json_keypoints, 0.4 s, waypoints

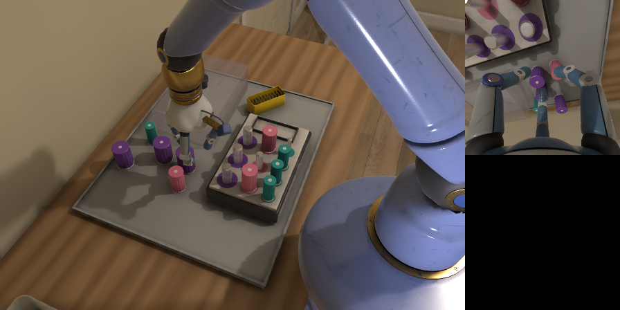R 508 0 135, -1 0 -100, 62 79 0, 43, tips 0 -29 146, 26 15 146, -25 14 146. Base. Camera 144 424 780, 34 -54 -77, -85 -52 -1
{"arm": {"points": [508.5, 0.4, 255.4, 488.6, -24.3, 135.5, 527.1, 25.1, 135.3], "thumb": [0.0, -29.5, 146.4], "index": [25.6, 14.7, 146.4], "middle": [-25.1, 14.5, 146.1]}, "base": [0.0, 0.0, 0.000]}

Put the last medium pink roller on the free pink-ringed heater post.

{"arm": {"points": [536.6, 34.5, 229.3, 518.1, 9.2, 109.3, 554.6, 60.2, 109.3], "thumb": [0.0, -29.2, 146.3], "index": [25.5, 15.0, 146.3], "middle": [-24.8, 14.4, 146.0]}, "base": [0.2, 0.1, 0.000]}
